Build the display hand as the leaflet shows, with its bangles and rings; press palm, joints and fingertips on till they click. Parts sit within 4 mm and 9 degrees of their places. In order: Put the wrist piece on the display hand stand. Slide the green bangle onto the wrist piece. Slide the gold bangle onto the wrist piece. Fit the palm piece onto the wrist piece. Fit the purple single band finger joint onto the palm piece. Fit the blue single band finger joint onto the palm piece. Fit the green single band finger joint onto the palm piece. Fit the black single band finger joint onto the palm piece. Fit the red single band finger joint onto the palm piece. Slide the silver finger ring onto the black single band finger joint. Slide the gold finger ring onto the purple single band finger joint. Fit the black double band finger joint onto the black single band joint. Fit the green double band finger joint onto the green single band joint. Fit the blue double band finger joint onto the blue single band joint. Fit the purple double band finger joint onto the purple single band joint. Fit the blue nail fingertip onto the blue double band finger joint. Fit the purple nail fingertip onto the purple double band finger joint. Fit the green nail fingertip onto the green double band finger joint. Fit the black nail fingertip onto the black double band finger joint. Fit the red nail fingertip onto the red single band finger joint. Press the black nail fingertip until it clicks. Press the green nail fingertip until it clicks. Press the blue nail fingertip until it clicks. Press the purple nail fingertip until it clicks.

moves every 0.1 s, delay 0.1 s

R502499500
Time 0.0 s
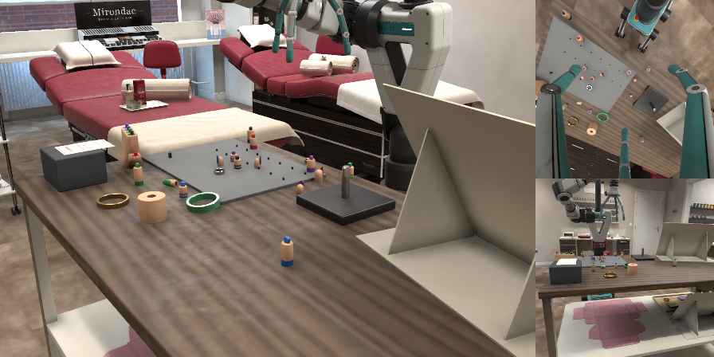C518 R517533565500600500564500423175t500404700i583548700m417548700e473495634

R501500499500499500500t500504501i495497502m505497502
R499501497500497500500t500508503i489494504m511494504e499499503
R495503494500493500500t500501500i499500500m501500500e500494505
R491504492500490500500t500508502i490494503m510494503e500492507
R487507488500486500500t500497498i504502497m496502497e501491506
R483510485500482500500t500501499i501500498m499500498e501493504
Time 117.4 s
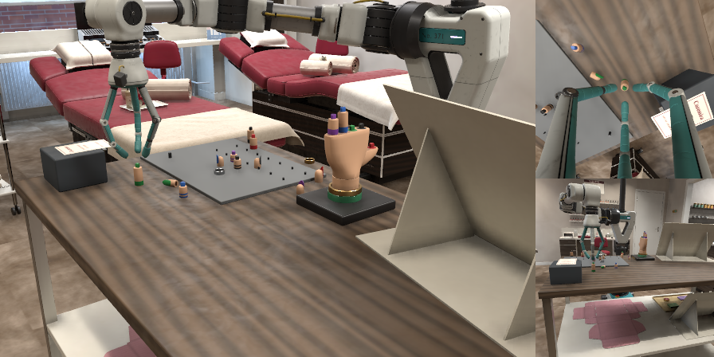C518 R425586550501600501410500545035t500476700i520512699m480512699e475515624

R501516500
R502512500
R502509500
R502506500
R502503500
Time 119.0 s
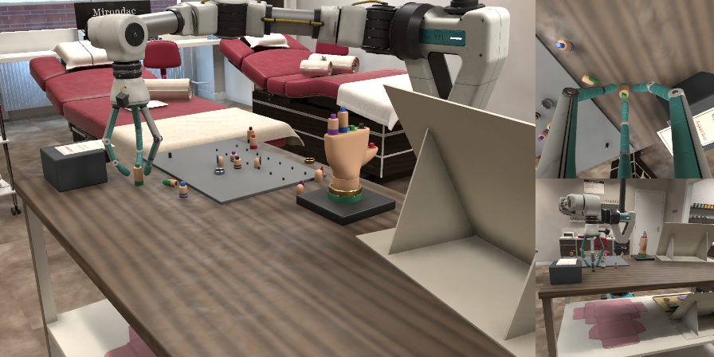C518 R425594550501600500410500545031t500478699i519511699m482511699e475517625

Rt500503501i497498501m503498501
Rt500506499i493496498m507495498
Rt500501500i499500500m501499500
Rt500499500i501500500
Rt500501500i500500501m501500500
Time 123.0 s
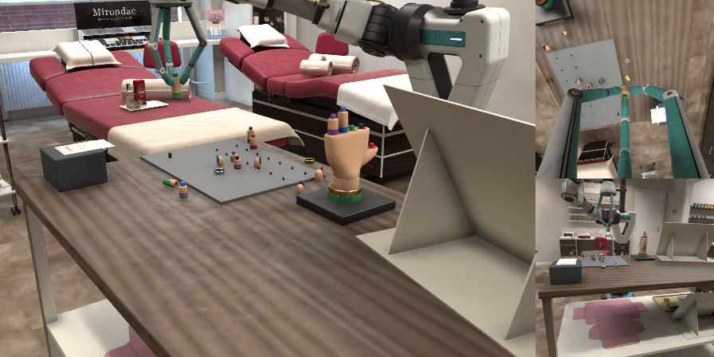C518 R456543541498600500400498504013t500487697i511507698m490507698e480495623

R559493482500487500500
R559493481500487499500i476487489m523485488e502494491
R558493481500486499500
R559494481500487499500
R561494481500487500500
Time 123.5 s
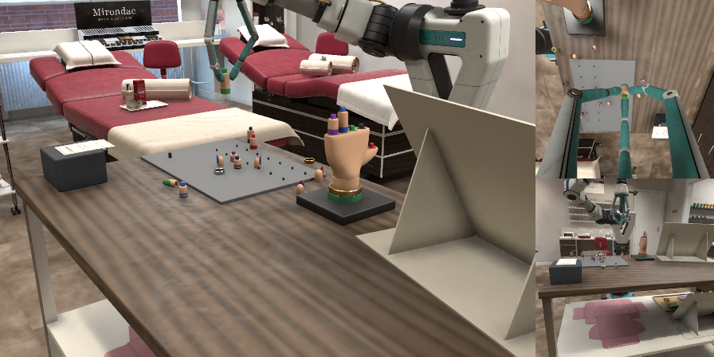C518 R482540533498600500402498483013t500487697i511507698m490506698e481491618

R561493481500487500500
R561493482500486500500e505490478
R559493482500487500500
R558493483500487499500
R550494485500489499500
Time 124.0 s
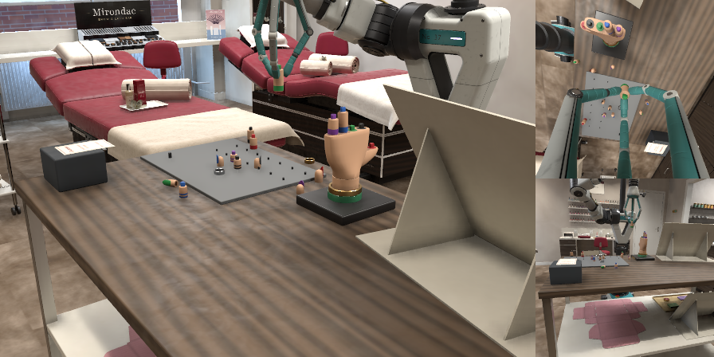C518 R508538525498600499407497463013t500487697i510509698m489503697e484486607

R542495487500491499500i479482489m525491490
R538496488t500513496i484482492m522496493
R540496487t500510497i489484493m518499494e509491480
R543496487i488484493m518499494
R543498487
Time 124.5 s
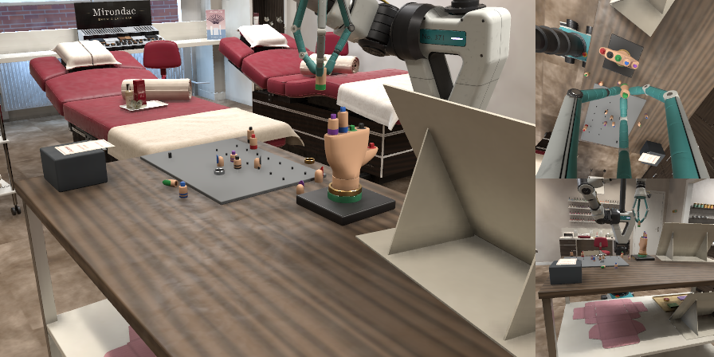C518 R527536520498600499410498456014t500486698i514506698m491506697e488482597

R537505489i482488492m514495495
R529514491i479490492m511494496
R518521495
R509524498
R504524500
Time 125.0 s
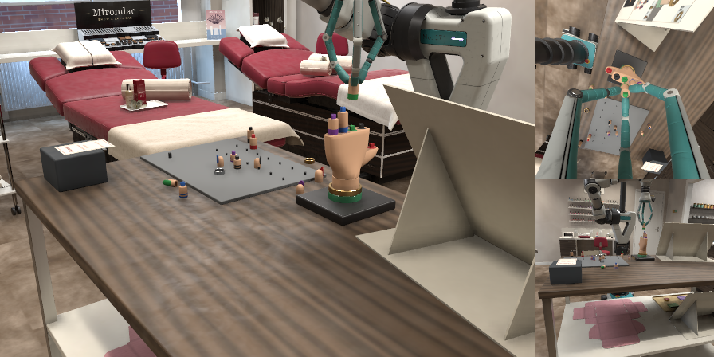C518 R538542516498600499410498456014t500486698i514506699m492506697e490483589

R501522500e494509502
R501518500499500500500
R502514500
R503510500
R502507499
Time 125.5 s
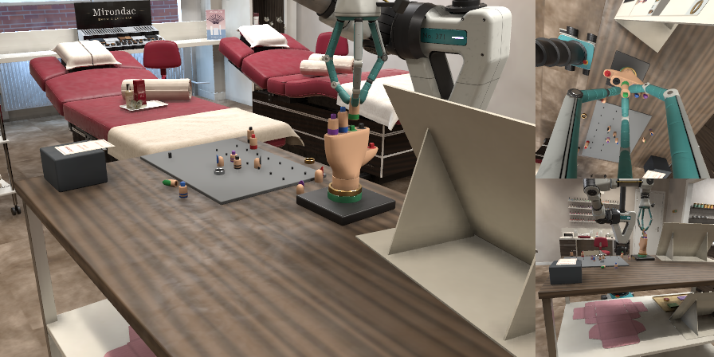C518 R538551516499600499410498456014t500486698i514506699m491506697e488486589

hold
Ri479490492m513494495
hold
hold
hold
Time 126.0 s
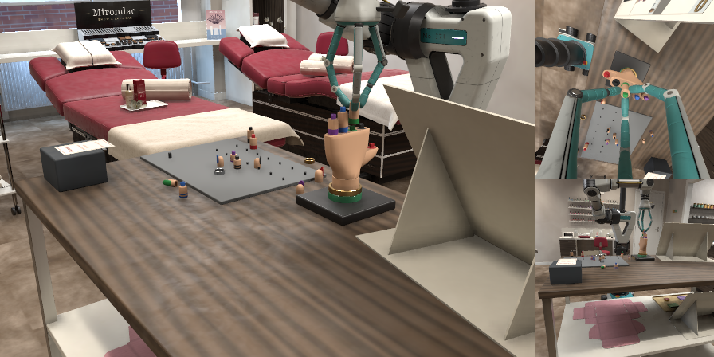C518 R538552516499600499410498456014t500486698i513507698m491506698e488486589

hold
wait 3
R501499500500501500500
R501500500499503500500
R500501500499506500500t501510497i480489491
R500501501498509499500
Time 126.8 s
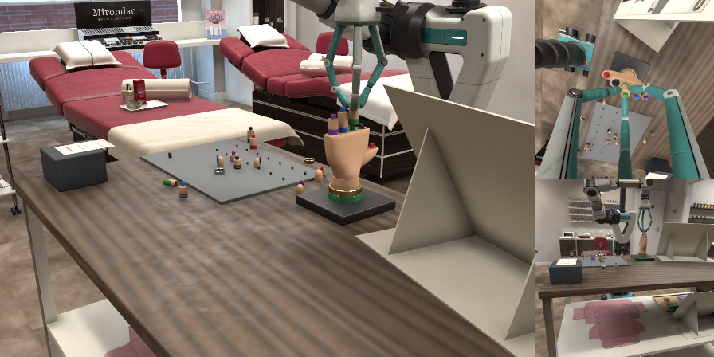C518 R538552516499600498409498459014t500486698i513507698m491506698e488486590

R500501501498508499500
R500501501499507499500
hold
hold
Rt501510497i479488491m513495495
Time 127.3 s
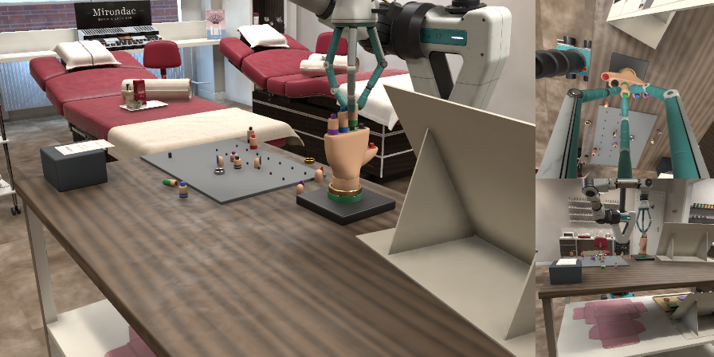C518 R538553516500600497405499467014t500486698i513507698m491506698e487487591

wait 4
Rt501509497i478488490
hold
hold
hold
R501500500
R501501500
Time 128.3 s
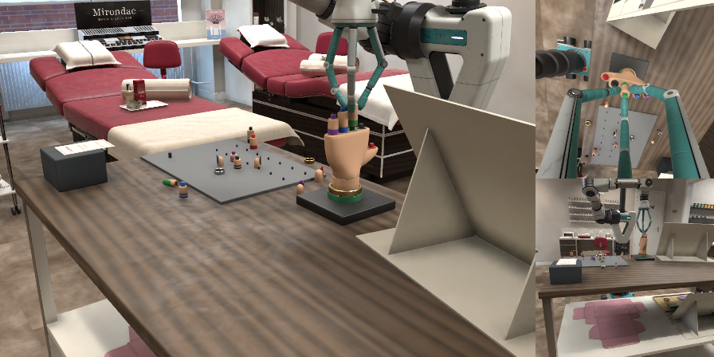C518 R538553516500600497405499467013t500486698i513507698m490505698e487487591

R501502500t501510497m513496495
R501503500
R501503500
R501503500
R501503500t501512496i477485489m516495494
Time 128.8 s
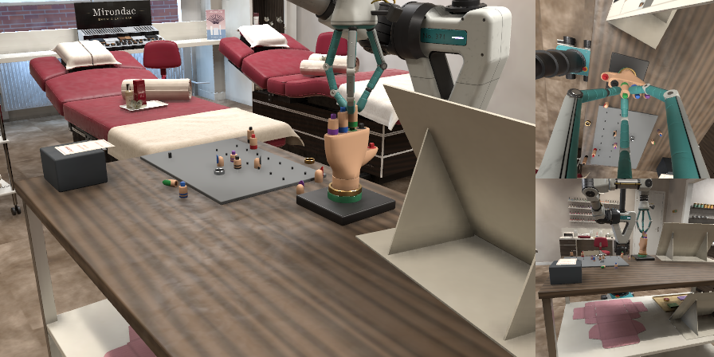C518 R537554516500600497405499467013t500486698i512507698m490506698e487487591

R501504499t501514496i475484488m519494493
R501505499t501516494i473482486m522492491
R502505499t501516494
R502506500t501516494i474483487
R501506500t501515495i475484488
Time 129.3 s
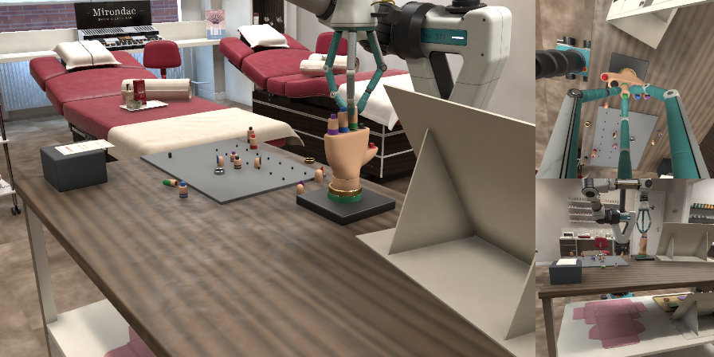C518 R538554516500600496405499467013t500487697i512507698m491506697e487488591

R501506500
hold
hold
hold
hold
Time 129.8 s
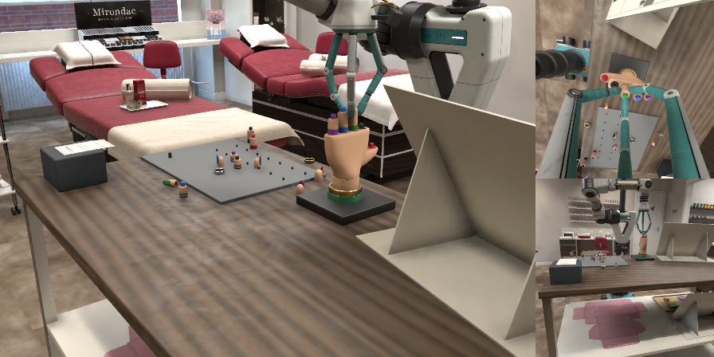C518 R538555516500600496405499468013t500487697i513507698m491506697e487488591

hold
Rt501515495m520492492
Rt501515495
R501503500t501515495
R501501500t501515495
R501500500t501515495
R500498500t501515495
Rt501515495
R501497500t501515495i474484487
Rt501510497i480488491m513497495
R501497500t501511497i479487491m515496495
Rt501514495i474484487m519494493
Rt501516494i471482485m521493491
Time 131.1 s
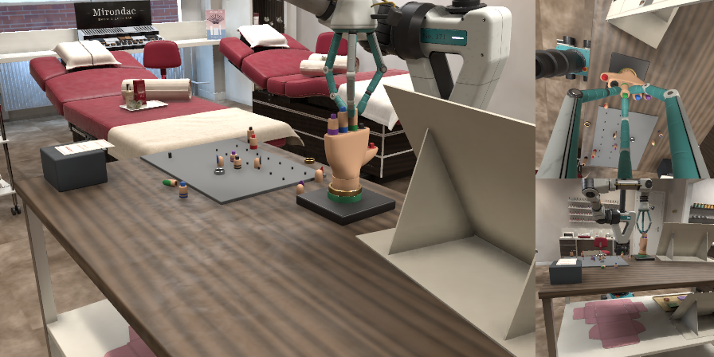C518 R537555516500600497405499467013t500486698i513507698m491506698e487488591

Rt501516494
Rt501516494i472483486
Rt501516495i473484487
Rt501516495
Rt501516494
Rt501516494i472484486
Rt501516494
Rt501516494
Rt501515495i473484487m520492492
R501499500t501509497i483490493m512495495
Rt500502499i497498499m502499499
R501499500500498501500t500499500i501500500m499500500
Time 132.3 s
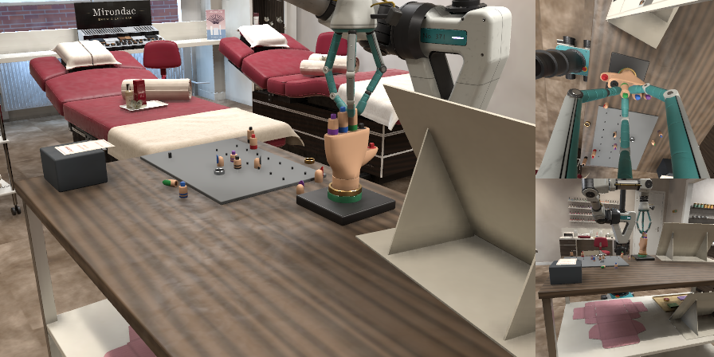C518 R537555516500600497405499467014t500486698i513507698m490506698e487488591

R502499499500492501500t500499500i501501500m499501500
R502499498500486500500
R503499498500483500500m500501500
R502499498500485500500t500496500i503502500m497503500e498504501
R503498499500490500500t500492501i506503501m491505501
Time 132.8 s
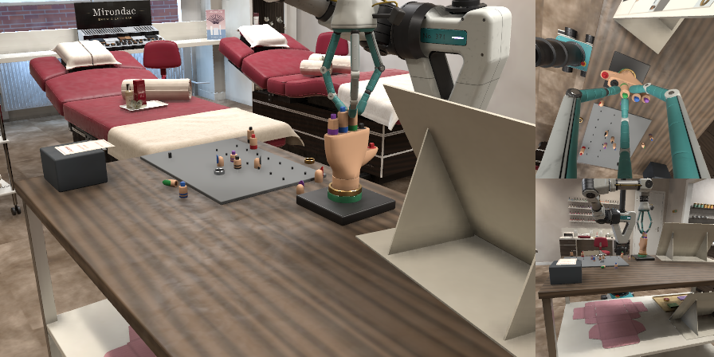C518 R537555516500600496413498451019t500484698i515508698m488508698e486490590

Rt500492501i505503501m491505501
Rt500496501i503502501
hold
Ri501501500
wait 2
R501492500
R501484499
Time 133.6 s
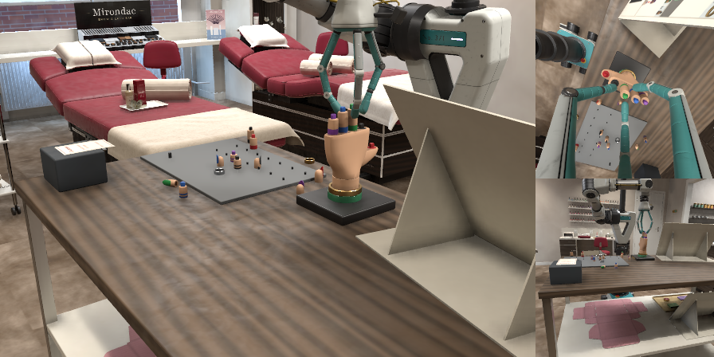C518 R538554516501600497415499447035t500476699i521512699m479513699e487489590

R501474499500501500500
R502470501500503500500
R501466504500509501500
R499466509500514501500
R494474520500519500500e500485524
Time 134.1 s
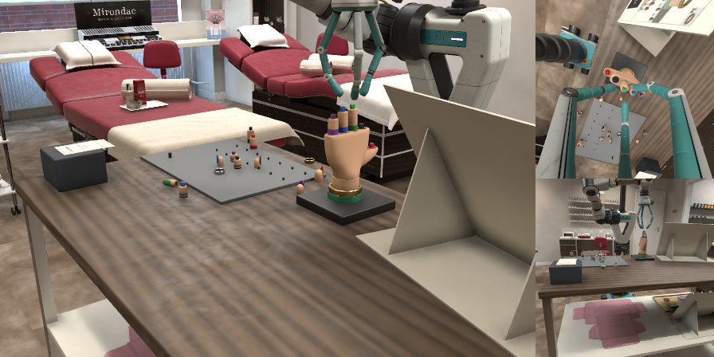C518 R537543516500600496412498453035t500476699i521512699m479513699e489483592

R489486531500522500500
R485499540501523500500
R484506542501524500500
R484510541501524500500e491507546
R484511540501524500500
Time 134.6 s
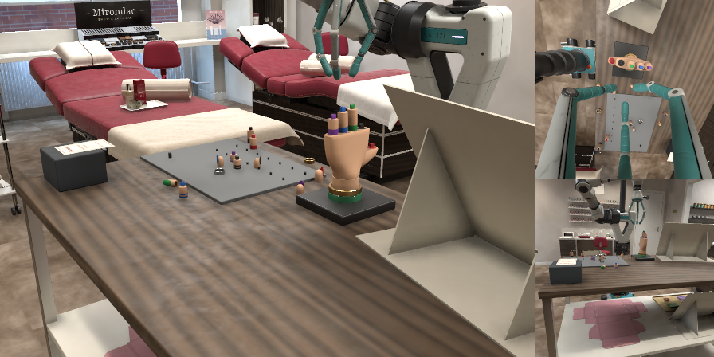C518 R531539531499600497401498485035t500476699i521512699m479513699e485482610

R485511540501523500500
R485510540501523500500
R485509541501523500500e497511549
R485508541501523500500
R484508541501523500500m500499500
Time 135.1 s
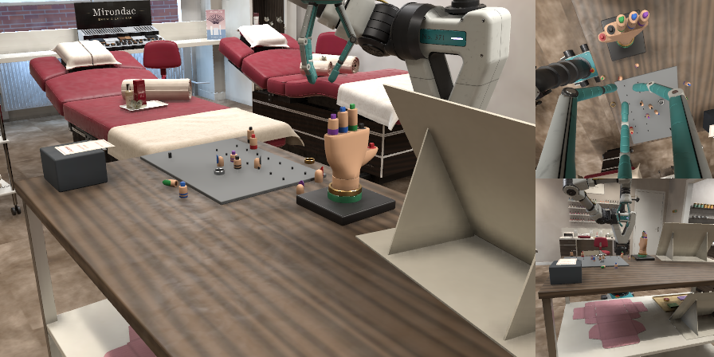C518 R523545549498600498402499522035t500476699i521512699m479513699e483486630

R484509540501523500500
R483510539501524500500e505518549
R484510540501524500500
R484510541501524500500
R484510541501523500500
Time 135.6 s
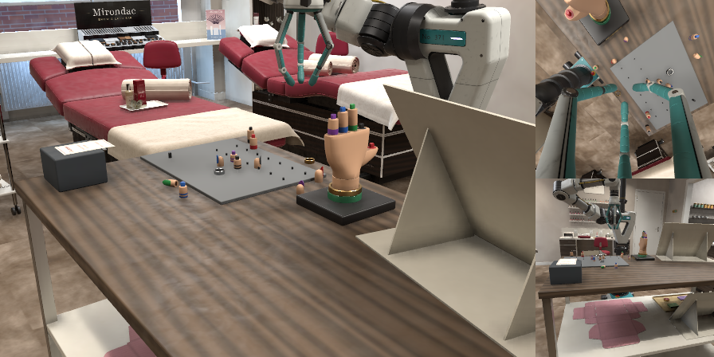C518 R515549567498600499417499555035t500476699i521512699m479512699e485494651

R483510541501523500500
R484510540500523500500e516527548
R483510540500523500500
R484510540501523500500
R483511541501523500500t500504499i495497498m504498499
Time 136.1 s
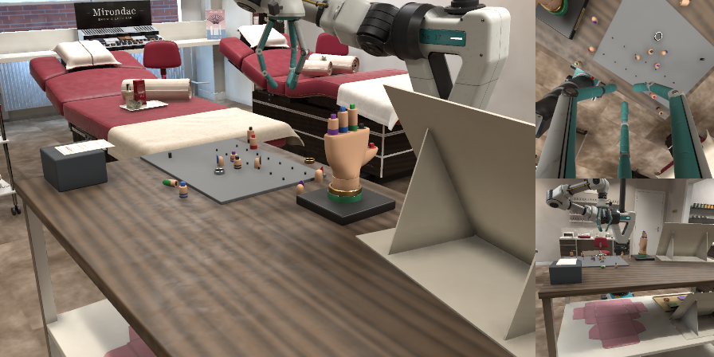C518 R506554586499600499442500581035t500476699i521512699m479512699e491506672

R483511540501524500500t500501500i499500500m501500500
R483510540500524500500m500500501
R484508540501523500500t500498501i502501501
R484508541501523500500
R484510541501523500500
